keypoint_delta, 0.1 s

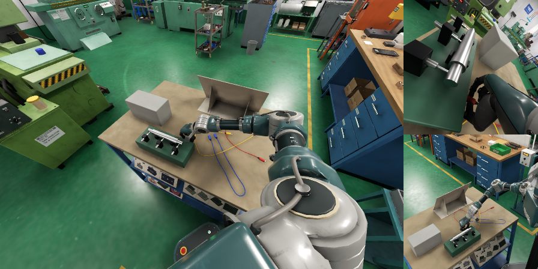R -83 659 470, 1 100 1, -81 0 59, 2, tips 18 34 107, 21 57 108, 6 45 62, -10 43 56, -22 42 51. Base. Head -30 52. Camera 689, 0 79 61, 100 0 0

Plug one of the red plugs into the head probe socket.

R499501499497499504504499498t503509496i499490494m500500500r500499500l500500500 B500500500 E501500
